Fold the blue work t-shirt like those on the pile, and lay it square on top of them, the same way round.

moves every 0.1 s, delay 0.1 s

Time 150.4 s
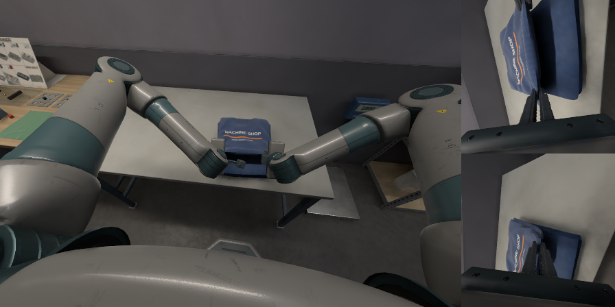C554 R543644352504570571496571430009e615560321 L493644357505570571495571430008e427559350

R498515487e487509506 L499515486503499500500e511519500
R497514486502500500500e466481519 L500514488e511518500
R498514487502500499500e440457529 L500514487502500500500e509519499
R499512488e430452530 L499513488502500500500e508518499
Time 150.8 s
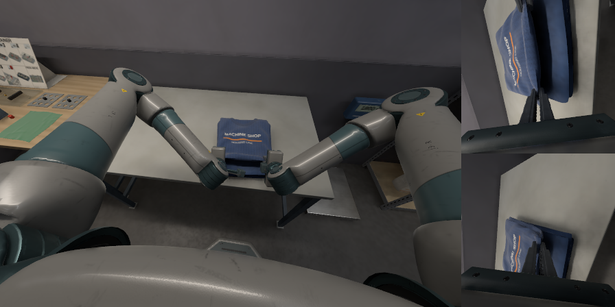C554 R542649348503568574495574432009e605557326 L493649353504568573496573432008e430566350

R501509490501501498500e437463522 L498511488502500499500e507516498
R501506492e459479512 L499507491e505511498
Re481490505
hold
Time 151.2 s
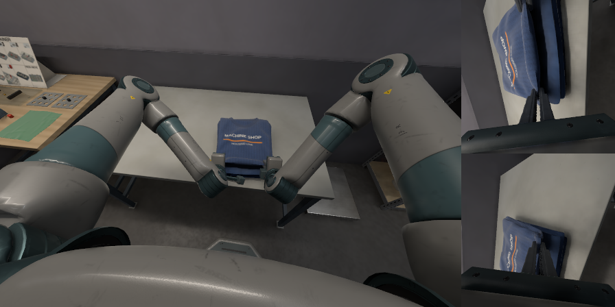C554 R543652346505567574496574433009e589548332 L493653350505567574496574433008e433570349

hold
hold
R500499499
hold
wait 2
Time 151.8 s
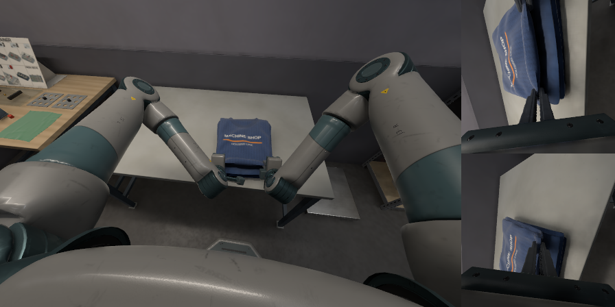C554 R543652346505567574496574433009e588548332 L493653350505567574496574433008e433570349

L499500499
hold
hold
L500499499
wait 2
R500500497 L500499497
R500500496 L501500495
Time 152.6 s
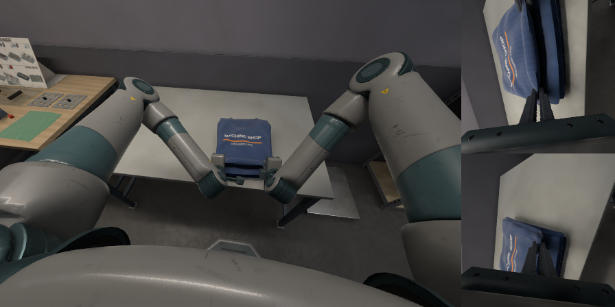C554 R543652346505567574496574433009e588548332 L493653350505567574496574433008e433570349

R501501493499500500500 L501500493499500500500
R501501492 L501500492
R502501490499500500500 L501500491498500500500
R501500490499499500500 L502501490
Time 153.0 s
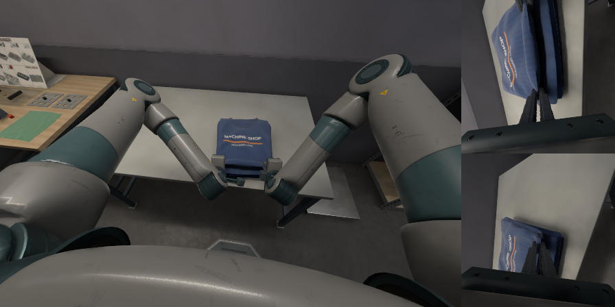C554 R543653343505568573496573432009e589550332 L493653347505568573496573432008e433571349

R501501490498499500500 L502501490498499500500
R500501491 L501501491
R500501493 L500501492
R500500495
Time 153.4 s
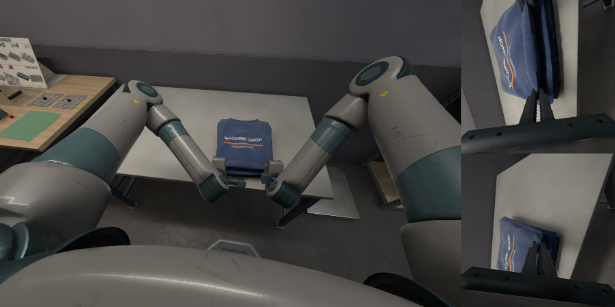C554 R543654341504569572496572431009e589550331 L493654345504569572496572431008e435573349

hold
hold
hold
R500499498500500500514 L500499498499500500514
R501498498500500500519 L500499499499500500520
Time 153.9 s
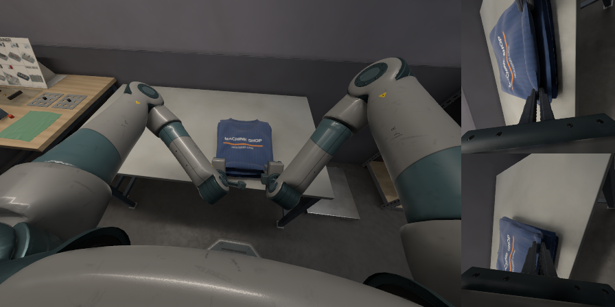C554 R543654340504569572496572431017e589551331 L493654344504569572496572431017e435573349

L500498498
R501498499500500500511 L500499498500500500511
R500497498499500500500e507499498 L500498497499500500500
R500497496498500501504e512499497 L500499496498500500504e497499500
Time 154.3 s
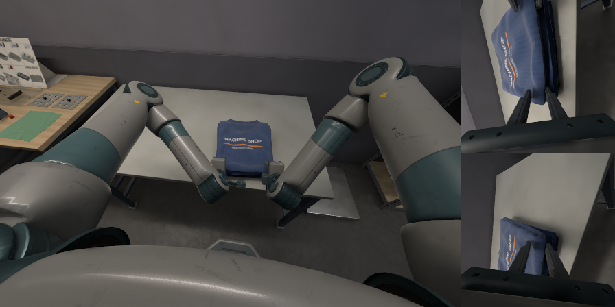C554 R544653340504569572496572431039e590550331 L493653344504569572496572431037e435573349

R500497494496500501500e516500495 L500498493496500501500e497493502
R500498491495500501500e517500495 L500499489494500501503e496493502
R500497488494500500500e518500495 L499498486493500501500e496492502
R499498484493500500500e517500494 L499498485492500500500e496495500
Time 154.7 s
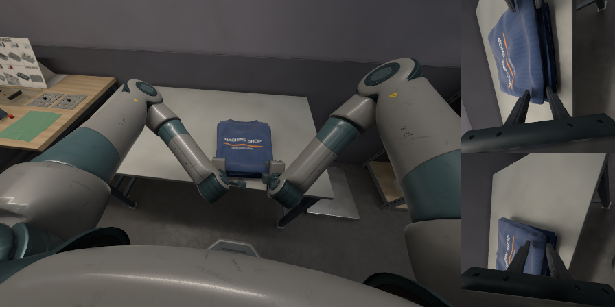C554 R544653338504573568496568427043e595551330 L493653341504573568496568427044e434572349

R499498483491500500500e518498494 L498498484491500500500e491492501
R499498483489500501505 L499497483489500500500
R499497482488500501500e524494491 L499496482487500501500
R498497481486500501500e526497489 L499497481486500501506
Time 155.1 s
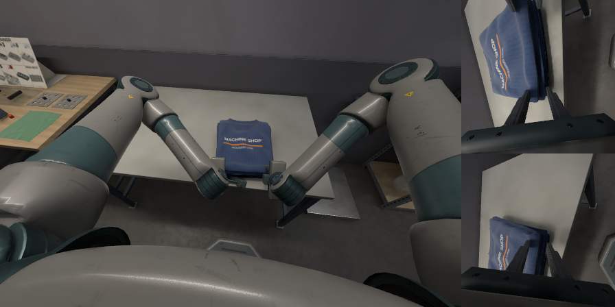C554 R543652332503581559495559419048e601549328 L493652336503581558495559419044e432569349

R498495482485500501500e530497487 L499496481485500501500
R498493483484500501504e530494487 L499494483484500501506
R499491484483500501500e530492486 L499491484483500501500
R499487486482500501507e527488486 L499487486482500501508
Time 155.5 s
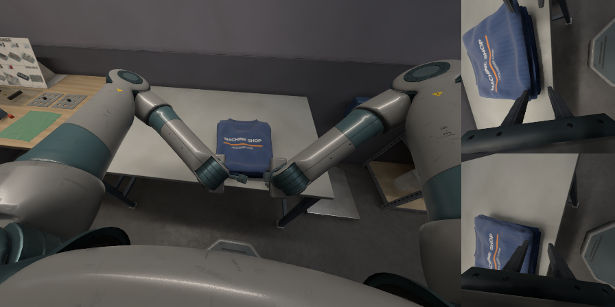C554 R543650326502591542495542410052e610548324 L492650330502590543495543410051e427563350

R500482489482500501500e523479487 L499482488482500501500
R500478491483500501509e517470489 L499478491482500501509
R500475493484500501500e512465490 L499475493483500501500
R500473496485500502509e510464488 L500473495485500500509
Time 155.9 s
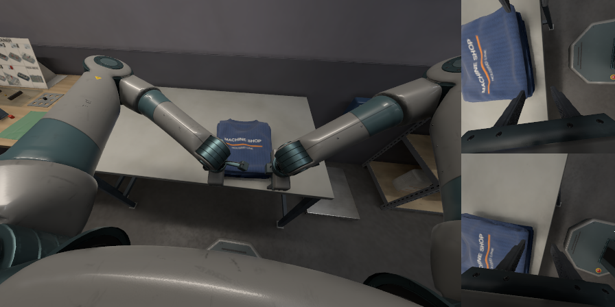C554 R543644323502597523494523403068e616540320 L492644327501597523494523403068e420553349

R499474497487500502500 L500474497487500500500
R499477498489500501500 L500477498490500500500
R499484498 L500484499493500500500
R499492499497500500500
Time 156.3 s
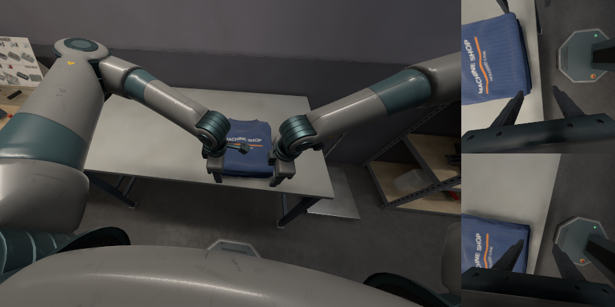C554 R543635322500600510494510401077e618530317 L492635326501600510494510401077e415545347

hold
hold
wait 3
R500500499
hold
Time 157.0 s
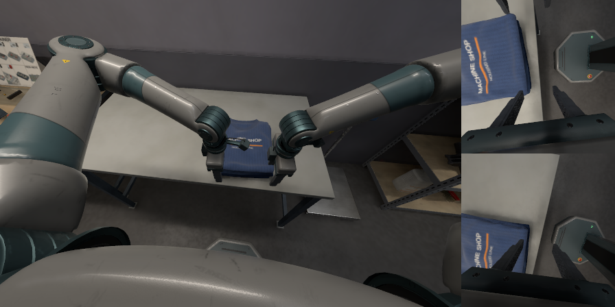C554 R543635322500600509494509401077e618529317 L492635326501600508494508401077e415545347

hold
R504497498500500500503 L496497499500500500503
R508494497499500500509 L491494499500500500509
R515489495 L484489500499500500500
R519486493499500500508 L478486500499500500508
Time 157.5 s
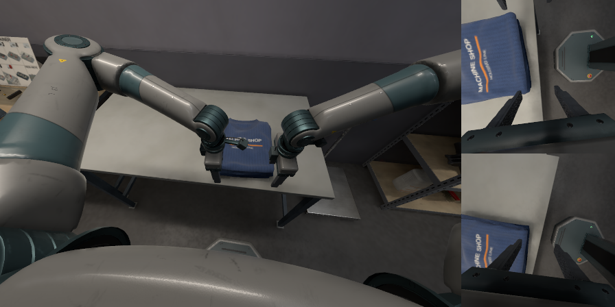C554 R545633322500600508494508400086e621528314 L490633326501600508494508401086e412544346

R524482492498500500500 L473483500498500501500
R528481491498500500509e528485475 L470480501498500501509
R531478491498500500500e530484470 L468478501
R532477491498500500509e531485467 L466477502498500500509
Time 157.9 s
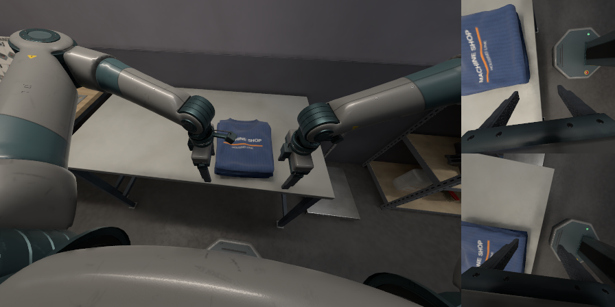C554 R554628320500600506494506400103e631524306 L480628327500600506494506400103e400540341

R533478491497500500500e531489465 L464477502497500500500
R534478492497500500508 L463476502497500500507
R533479492497500499500 L464477502497500501500
R532479492497500499505 L467479502498500501506
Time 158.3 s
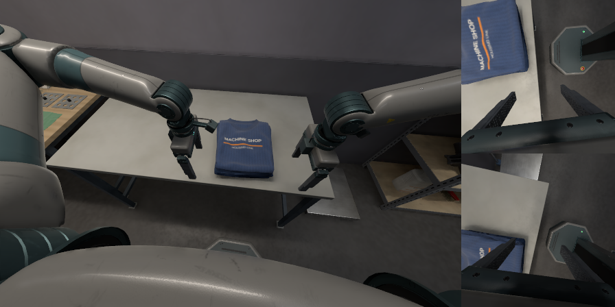C554 R566620317499600503494503400120e642521293 L468620328501600503494503400119e385535332

R529480492 L470481502498500501500
R525483492498500500504 L474483502498500501503
R520486493 L479487501
R515490494e509497484 L484490501
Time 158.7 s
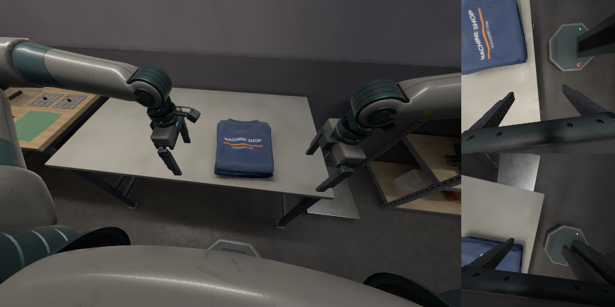C554 R575614315499600501495501400128e650520282 L458614329500600500494500400128e375533324

R509494497e504496491 L491494500
Re500497498
R501499499
hold
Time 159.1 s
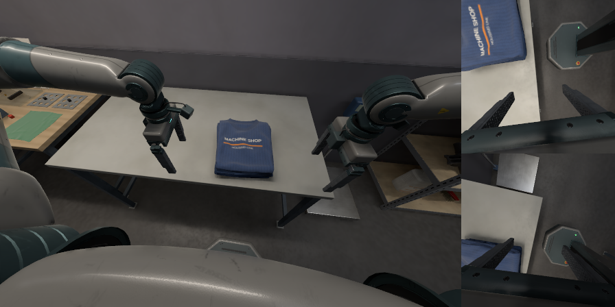C554 R577613314499600501495501400128e651519280 L456613330500600500494500400128e373533322

L500499499
hold
hold
hold
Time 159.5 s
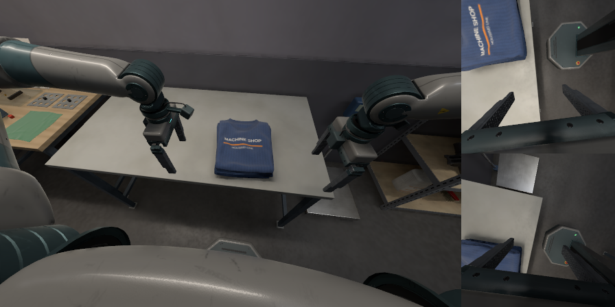C554 R577613314499600501495501400128e651519280 L456613330500600500494500400128e373533322

hold
hold
hold
hold
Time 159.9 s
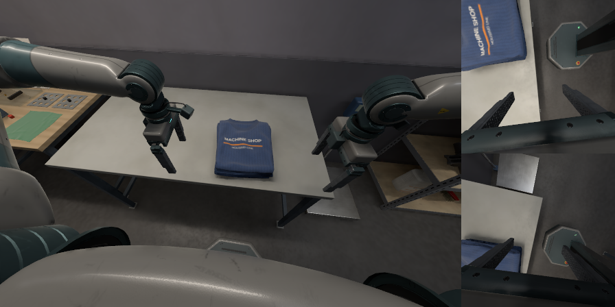C554 R577613314500600501495501400128e651519280 L456613330500600500494500400128e373533322

done
